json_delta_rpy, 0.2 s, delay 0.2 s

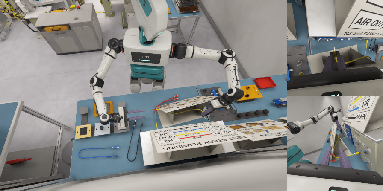R 496 22 198, -33 92 -22, 85 19 -49, 30. L 442 455 170, 20 -31 -93, 34 -86 37, 14. Base. Camera 799 70 1060, -46 -6 -89, -12 99 -1

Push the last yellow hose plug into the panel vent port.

{"left": {"position": {"x": 15.4, "y": -16.6, "z": -0.1}, "rotation": {"roll": 0.2, "pitch": -0.1, "yaw": -2.1}, "grip": 0.00}, "base": {"forward": 0.0, "left": 0.0, "turn_left": 2.0}}
